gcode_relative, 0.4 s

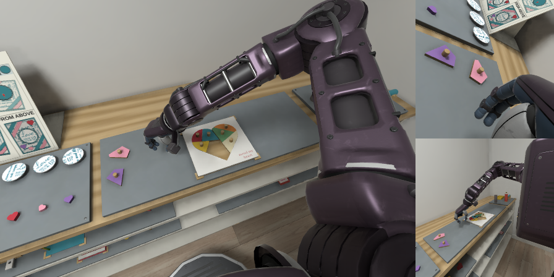R 464 -24 80, 3 -3 -100, 65 76 0, 25, tips 12 21 104, 20 58 105, 5 58 105, -8 34 55, -18 33 50. Base. Head -22 52. Camera 121 -29 526, 57 -23 -79, -37 -93 0

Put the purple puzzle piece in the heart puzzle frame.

G91 G1 X-1.4 Y31.7 Z-0.7 A0.3 B0.5 C16.5 S24.8
